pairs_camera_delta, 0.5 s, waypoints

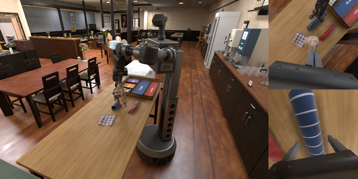R -166 128 1506, 0 89 46, -93 -16 32, 96. L -114 -66 1094, -6 71 70, 98 -9 18, 2. Base. Camera 841, 0 -89 -45

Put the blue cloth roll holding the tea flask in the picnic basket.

R: position x=+0 y=+26 z=+13 rotation rx=-0.4 ry=-0.1 rz=+0.3 grip=+3 | L: position x=+0 y=+0 z=+0 rotation rx=+0.0 ry=+0.0 rz=+0.0 grip=-2 | base forward=+0 left=+0 turn_left=+0.0
